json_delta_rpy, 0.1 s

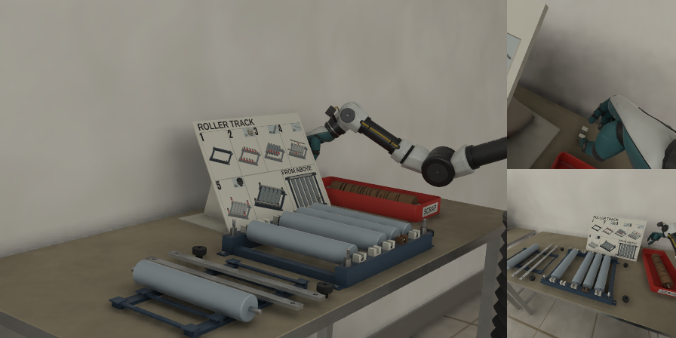R 707 -456 96, 26 25 -93, 85 -52 10, 17, tips 16 24 124, 16 70 125, 6 43 74, -10 40 66, -21 39 59. Base. Camera 727 1868 532, 5 -98 -19, -100 -6 5

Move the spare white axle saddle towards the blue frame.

{"arm": {"position": {"x": 3.2, "y": -2.2, "z": -9.3}, "rotation": {"roll": 0.2, "pitch": 0.1, "yaw": -0.4}, "grip": 0.27}}
